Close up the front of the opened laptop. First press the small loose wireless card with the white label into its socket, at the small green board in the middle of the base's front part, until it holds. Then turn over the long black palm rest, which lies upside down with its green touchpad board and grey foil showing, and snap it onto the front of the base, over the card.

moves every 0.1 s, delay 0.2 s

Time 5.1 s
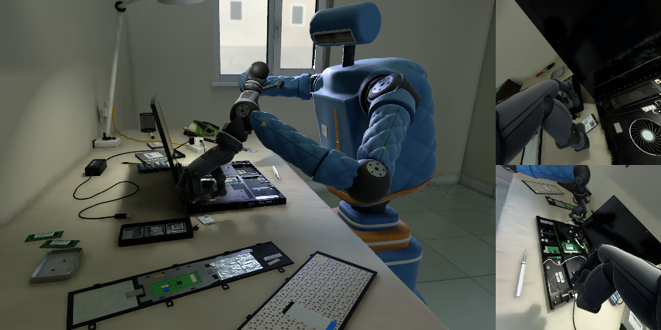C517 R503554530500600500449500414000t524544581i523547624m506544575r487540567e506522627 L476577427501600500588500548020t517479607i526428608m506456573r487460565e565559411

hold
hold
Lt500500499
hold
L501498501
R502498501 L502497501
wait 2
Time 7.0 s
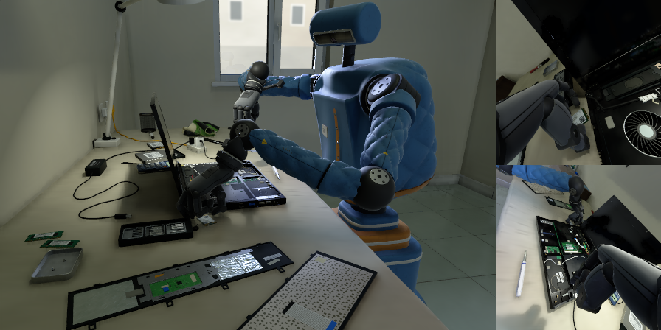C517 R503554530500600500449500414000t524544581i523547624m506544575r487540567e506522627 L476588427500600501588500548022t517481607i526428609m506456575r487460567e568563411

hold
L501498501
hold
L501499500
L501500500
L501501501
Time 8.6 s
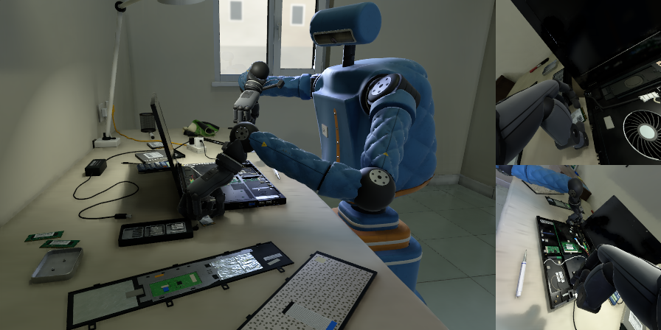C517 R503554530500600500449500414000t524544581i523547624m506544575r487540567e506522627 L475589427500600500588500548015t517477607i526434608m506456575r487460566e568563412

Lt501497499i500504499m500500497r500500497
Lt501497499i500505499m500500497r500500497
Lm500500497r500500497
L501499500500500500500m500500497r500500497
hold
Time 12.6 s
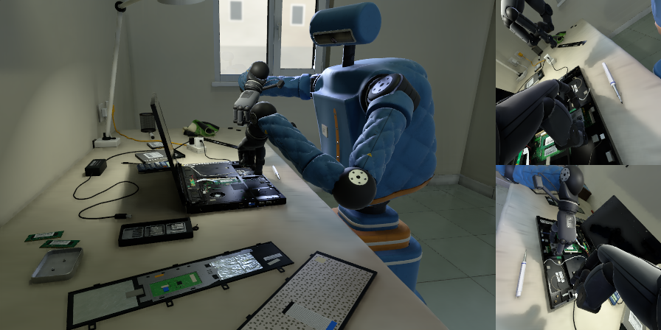C517 R503554530500600500449500414000t524544581i523547624m506544575r487540567e506522627 L507581491500600499537499407013t517475608i526435609m506456564r487458557e561565418

hold
L501502500501501501500
L502505500501502501500
L502506500
L501505500
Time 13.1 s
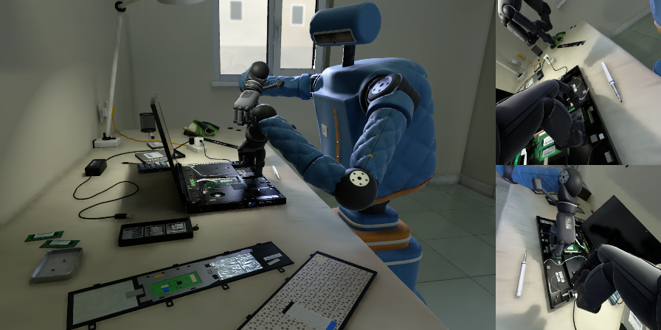C517 R503554530500600500449500414000t524544581i523547624m506544575r487540567e506522627 L507582491499600500536501407013t517475608i526435609m506456564r487458557e562566418

L501504500
L501502500t501497499i500504499m500499499
Lt500499500i500501500m500499500
Lt500501500i500499500m500501500
Lt500502500i500498500m500501501
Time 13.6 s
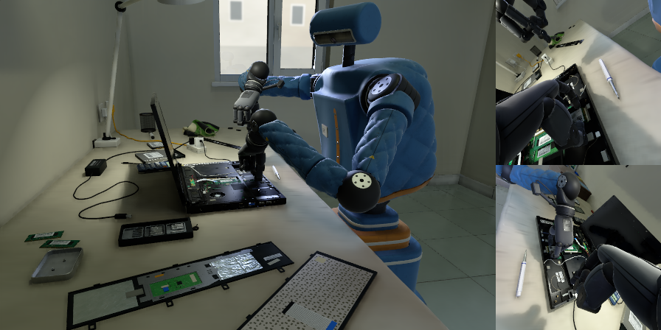C517 R503554530500600500449500414000t524544581i523547624m506544575r487540567e506522627 L507585491499600500535501406013t517475608i526435609m506455564r487458557e563567417

Lt500503500i500497500
Lt500503500i500496500
Li500496501
Li500496501
hold
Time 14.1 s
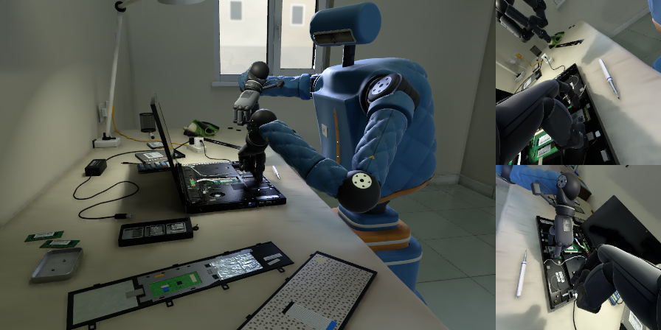C517 R503554530500600500449500414000t524544581i523547624m506544575r487540567e506522627 L507585491499600500535501406018t517478608i526432608m506456565r487458557e563567417

Li500497501
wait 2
L501497501
L501493501
L501485500i500499500m500500501r500500501
L501476498t500501500m500500505r500501505
R501499499 L500468495m500500506r500502506
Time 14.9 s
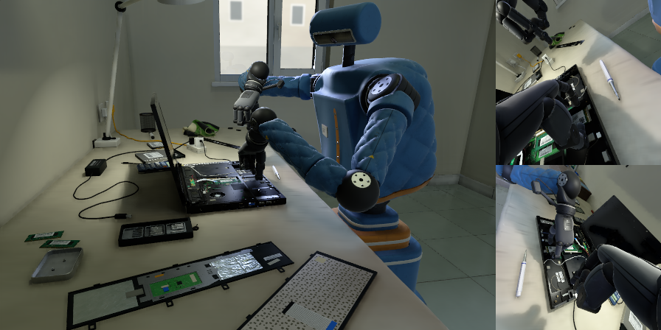C517 R503554530500600500449500414000t524544581i523547624m506544575r487540567e506522627 L507583491499600500535501406020t517479608i526428610m506456565r487458557e563566417

R501500496 L500464491t500503500i500498500m500500506r500502506
R502503487 L498468480500499501500m500500505r500501505
R503506478 L496474468500498501500m500500504r500500503
R502508468 L494480458500498502500t500502500i500498500
R502510462 L493484453499498503500r500500501
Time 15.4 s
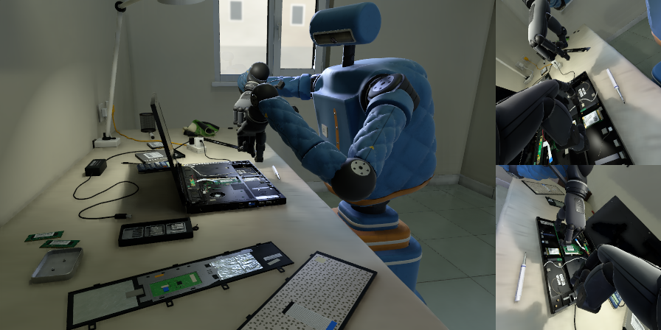C517 R503556526500600500449500414000t524544581i523547624m506544575r487540567e505522624 L506567484498600500536501407024t517481608i526426609m506456573r487460565e559559415

R503512459499500500500 L493486450499497502500t500503500i500497500r500500501
R503512458 L493485450499497502500
R503512459e497505460 L493485451499497503500t500503501i500497501
R502512461e500504462 L493485451499497503500t501502501
R502514467 L493485452498497503500t500503503i500497503
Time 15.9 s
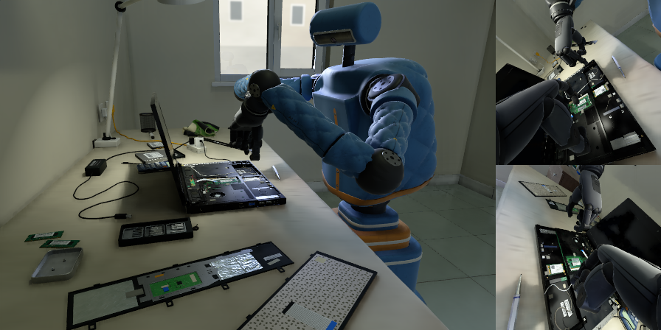C517 R504562504501600500449500414000t524544581i523547624m506544575r487540567e501526604 L501559457494600499540502409029t517485608i527423609m506456575r487460567e568551405

R502518476 L493484452498497503500t500503504i500497504
R501522487 L493485452499497502500t500504504i500497504
R501524495 L493485452499497502500t500503503i500498503
R501523500 L493485452498497503500t500502503i500497503
R501520502 L493485451498497503500t500502503i500498503
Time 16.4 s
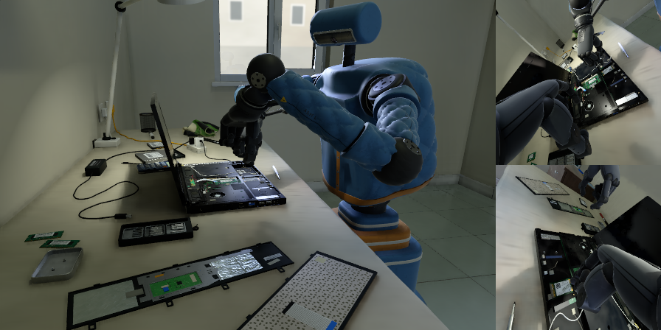C517 R504573490500600500449500414000t524544581i523547624m506544575r487540567e501530589 L496551430489599498545503411036t517490613i527418615m506456575r487460567e573544400

R501515502 L493485452499497503500t500502504i500497504
R501509501 L493485452499497503500t500502503
R501505501 L493485452498496503500t500502504i500497504
R501503501 L492485453498496503500t500502503
R500501501 L492485454498497503500t500502504i500498503
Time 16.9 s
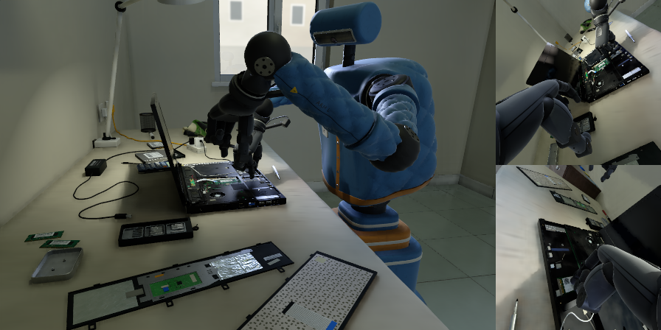C517 R504582490500600500449500414000t524544581i523547624m506544575r487540567e502537589 L492544402484599496550505413042t516493618i527413620m506456575r487460567e571537400

R500499501 L493487458498498502500
R500493502e499495499 L496490469498498501500t501501501i500500501
R501486502e498489499 L497492481498498501500
R502478501 L499495492
R501472501 L500497499t500501500
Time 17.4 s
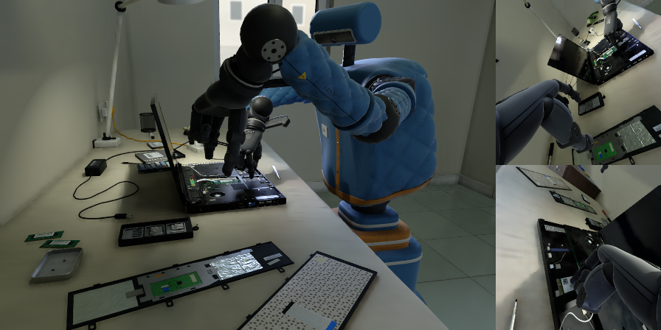C517 R504581490500600500449500414000t524544581i523547624m506544575r487540567e502536589 L488538381481598495553506416046t516496623i527411624m506456575r487460567e561524403

R500466504
R500461506 L501498502
R500455509
R499450512e498472507
R498447513e499470508
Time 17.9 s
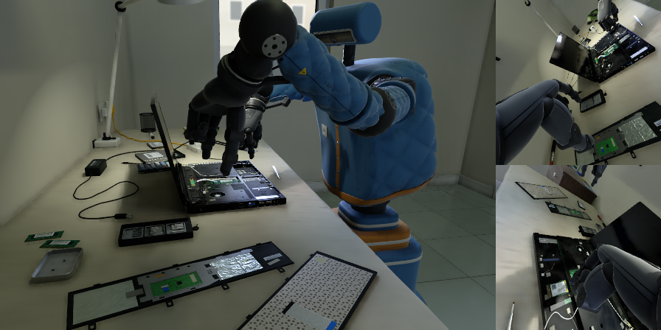C517 R504563492500600499449500414000t524544581i523547624m506544575r487540567e501527589 L487537379480598493554505416047t517497622i527411624m506456575r487460567e559521403

R498447513e501472506
R499449512e502474504
R499454511e503475503
R499465509e502484503
R500476507e502490501
